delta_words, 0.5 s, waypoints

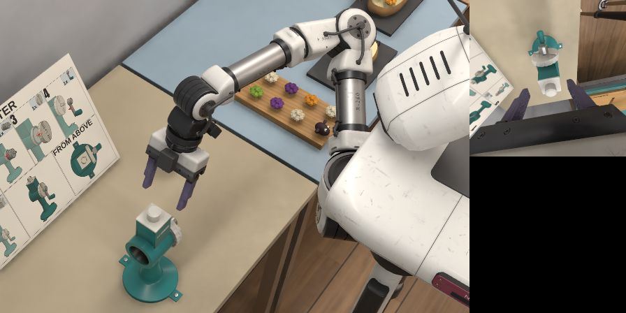R 0 1250 922, -20 94 -28, 82 0 -57, 74. Base. Camera 1532, 9 77 63, 99 -11 0

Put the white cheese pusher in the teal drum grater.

R right 44 up 11 away 60 tipaway 0 open 34 B500500500
